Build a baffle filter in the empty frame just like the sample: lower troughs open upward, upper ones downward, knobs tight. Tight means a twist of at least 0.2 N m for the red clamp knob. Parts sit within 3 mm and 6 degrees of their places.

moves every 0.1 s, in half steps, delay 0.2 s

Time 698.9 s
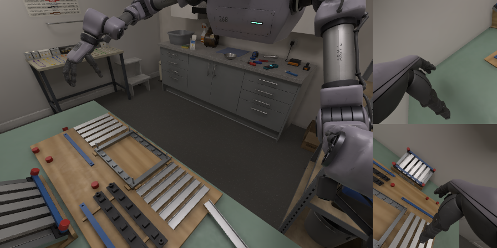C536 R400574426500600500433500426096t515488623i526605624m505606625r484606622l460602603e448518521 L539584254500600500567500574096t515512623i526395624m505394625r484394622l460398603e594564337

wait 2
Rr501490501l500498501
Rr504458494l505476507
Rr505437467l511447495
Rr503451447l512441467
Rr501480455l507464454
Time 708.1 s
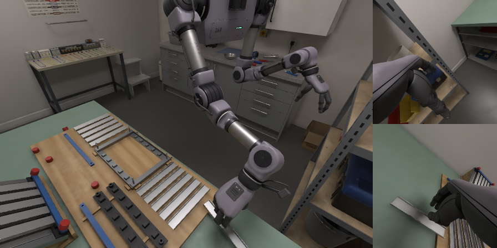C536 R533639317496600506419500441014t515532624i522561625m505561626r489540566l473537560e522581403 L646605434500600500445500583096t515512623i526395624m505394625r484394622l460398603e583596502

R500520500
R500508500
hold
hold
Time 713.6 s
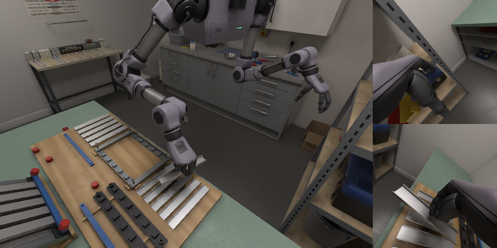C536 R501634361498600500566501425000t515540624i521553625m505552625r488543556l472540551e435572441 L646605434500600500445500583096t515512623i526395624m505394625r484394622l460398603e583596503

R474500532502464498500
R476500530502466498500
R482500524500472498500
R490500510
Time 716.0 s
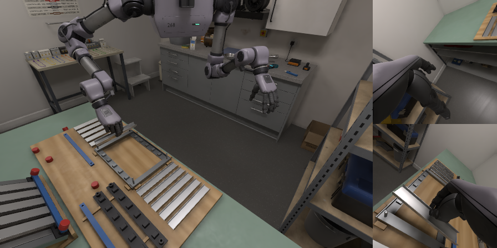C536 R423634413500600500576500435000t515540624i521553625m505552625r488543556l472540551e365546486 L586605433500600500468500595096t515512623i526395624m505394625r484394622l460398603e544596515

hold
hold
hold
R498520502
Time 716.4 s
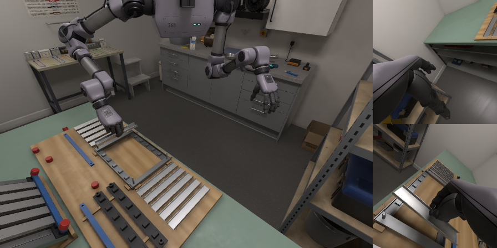C536 R424634412500600500576500435000t515540624i521553625m505552625r488543556l472540551e365546486 L587605432500600500468500595096t515512623i526395624m505394625r484394622l460398603e544596515

R496542506
R500546506
R500538502
R500522500
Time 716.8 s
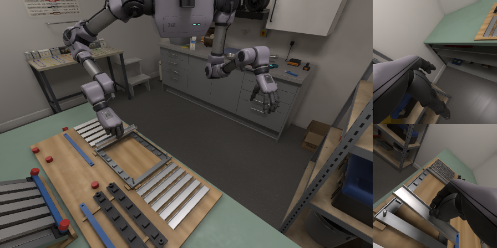C536 R423640413501600501576500435000t515540624i521553625m505552625r488543556l472540551e370555491 L587605432500600500468500595096t515512623i526395624m505394625r484394622l460398603e544596515

R500508500
hold
R500500500
hold
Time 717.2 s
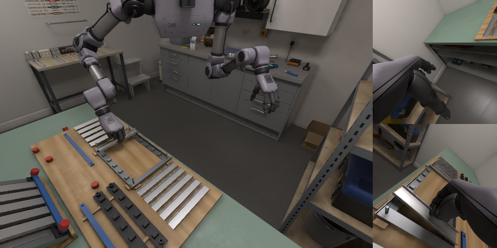C536 R423644413500600500576500435000t515540624i521553625m505552625r488543556l472540551e373559493 L587605432500600500468500595096t515512623i526395624m505394625r484394622l460398603e544596515

hold
R500500500
hold
R498502500
R494510504500492506500
R490518506498484512500
R494520504498486508500
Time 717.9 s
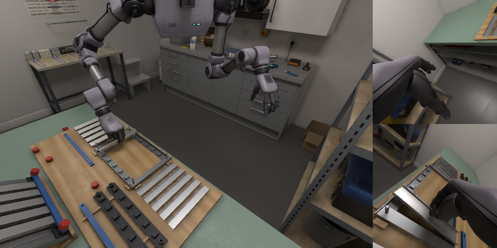C536 R423645413500600500576501435000t515540624i521553625m505552625r488543556l472540551e374560493 L587605432500600500468500595096t515512623i526395624m505394625r484394622l460398603e544596515

R498518502
R498518500
R500516500
hold
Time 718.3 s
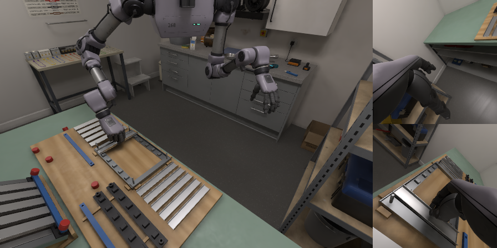C536 R421649414495600499581504441000t515540624i521553625m505552625r488543556l472540551e376562494 L587605432500600500468500595096t515512623i526395624m505394625r484394622l460398603e544596515

hold
hold
Rt500504499i500498500m500498499
Rt500501500i500499500m500499500
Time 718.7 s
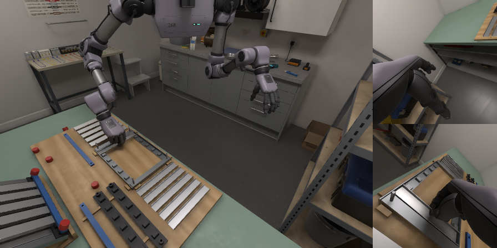C536 R421651414495600499581504441000t515540625i521554625m505552625r488543556l472540551e378564494 L587605432500600500468500595096t515512623i526395624m505394625r484394622l460398603e544596515

R500500500t500499500i500501500m500501500
hold
Rt500499500i500501500m500501500
Rt500499500i500502500m500502500
Rt500495500i500505500m500505500
Rm500506500r500498505l500499504
Rt500497500r500499505
Rr500499505l500499505
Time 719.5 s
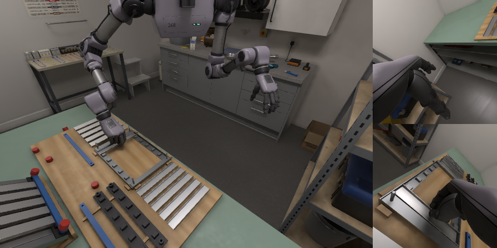C536 R421651414495600499581504441007t515536625i521558625m505556626r488543556l472540551e378564494 L587605432500600500468500595096t515512623i526395624m505394625r484394622l460398603e544596515

R500490500r500499505l500499504
R500474500r500499505l500499504
R502454496
R508434490
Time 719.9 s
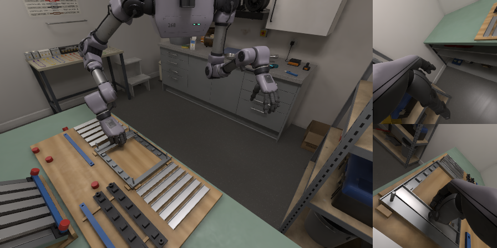C536 R421649414495600499581504441011t514534625i522560625m505560626r489540564l473538557e376562494 L587605432500600500468500595096t515512623i526395624m505394625r484394622l460398603e544596515

R528442476500502500500
R556470454
R578492439500502498500
R582498435500502498500
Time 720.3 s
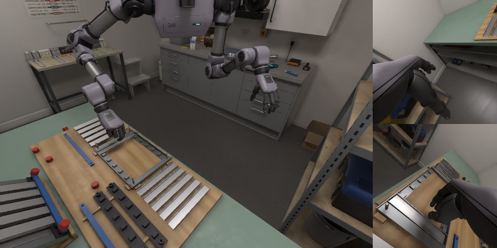C536 R424638411495600499581504441011t514534625i522560625m505560626r489540566l473538559e370555489 L587605432500600500468500595096t515512623i526395624m505394625r484394622l460398603e544596515

R578498435500502498500
R579498433500502498500
R580500435500504500500
R581500433500504500500
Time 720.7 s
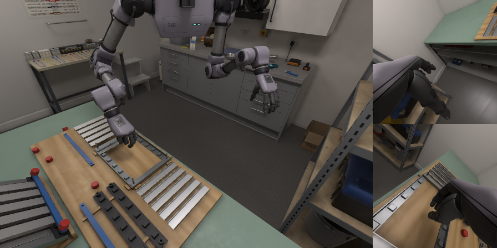C536 R443637396497600500580502440011t514534625i522560625m505560626r489540566l473538559e400585484 L587605432500600500468500595096t515512623i526395624m505394625r484394622l460398603e544596515

R581498433500502498500
R579498433500502498500
R578500435
R580500435500502500500
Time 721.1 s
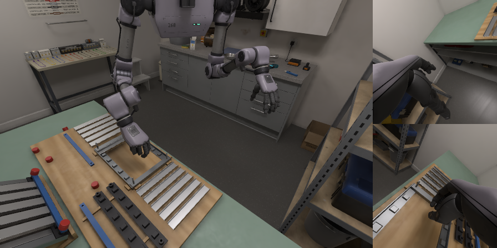C536 R458637383498600500579502438011t514534625i522560625m505560626r489540566l473538559e421593475 L587605432500600500468500595096t515512623i526395624m505394625r484394622l460398603e544596515

R578498435498504500500
R578498435498504498500
R580500435
R578500435500502498500
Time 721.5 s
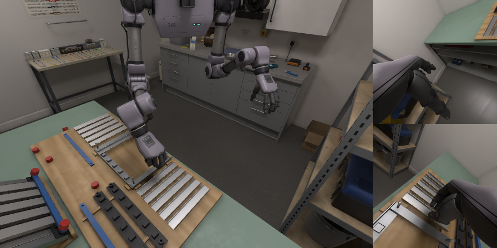C536 R477637367499600500577501436011t514534625i522560625m505560626r489540566l473538559e447593458 L587605432500600500468500595096t515512623i526395624m505394625r484394622l460398603e544596515

R576498437
R568498443498502500500
R558500454498502500500
R544500464
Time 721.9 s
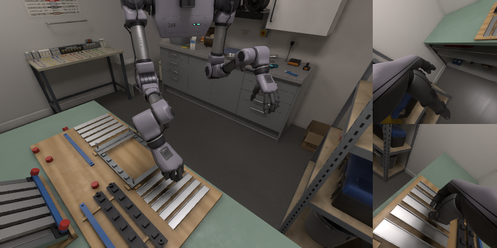C536 R492637355500600501576501436011t514534625i522560625m505560626r489540566l473538559e458587447 L587605432500600500468500595096t515512623i526395624m505394625r484394622l460398603e544596515

R528500476498502498500
R512500490
R502502500500502500500
hold
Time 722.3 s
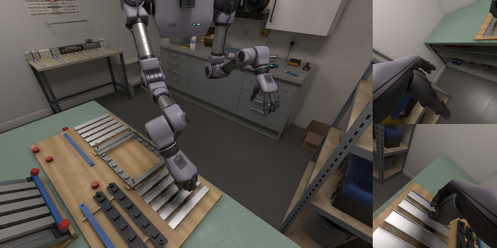C536 R503637347500600500576500435011t514534625i522560625m505560626r489540566l473538559e466581439 L587605432500600500468500595096t515512623i526395624m505394625r484394622l460398603e544596515

hold
B505501500
B516504500
B528507500
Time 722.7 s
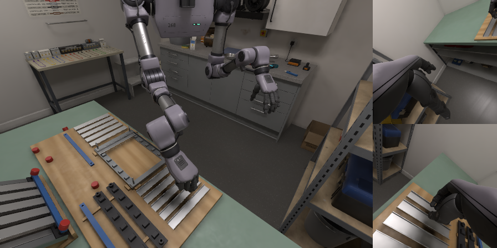C536 R503637347500600501575500434011t514534625i522560625m505560626r489540566l473538559e466581439 L587605432500600500468500595096t515512623i526395624m505394625r484394622l460398603e544596515

B534508500
B528506500
B514503500
hold
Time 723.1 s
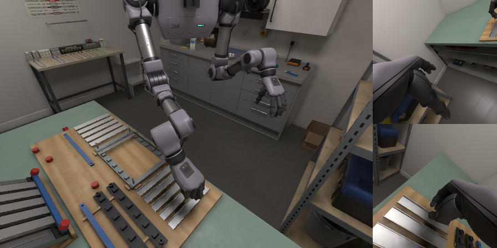C536 R508637338500600500575500434011t514534625i522560625m505560626r489540566l473538559e472581430 L593605423500600500468500595096t515512623i526395624m505394625r484394622l460398603e549596506

hold
hold
hold
hold
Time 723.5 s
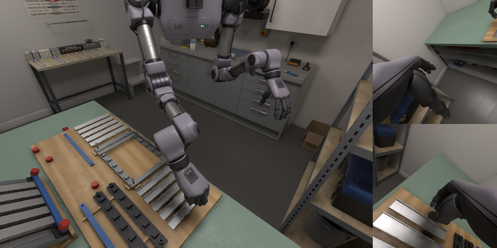C536 R510637335500600501575500434011t514534625i522560625m505560626r489540566l473538559e473581427 L594605420500600500468500595096t515512623i526395624m505394625r484394622l460398603e551596503

hold
R500516500
R498530502
R498532502
